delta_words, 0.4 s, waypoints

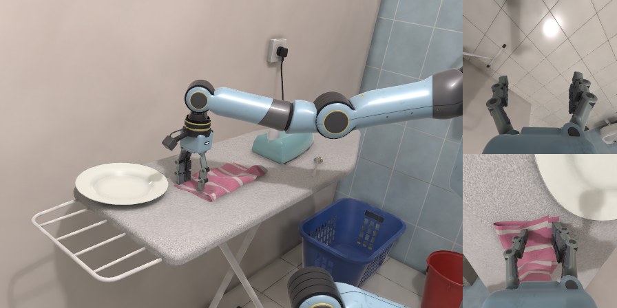R -35 534 1042, 1 100 -1, -80 1 60, 46. L 169 649 510, 0 100 0, 7 0 -100, 104. Camera 1426, 5 39 92, 99 -12 0

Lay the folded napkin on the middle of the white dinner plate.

R right 1 down 5 L right 0
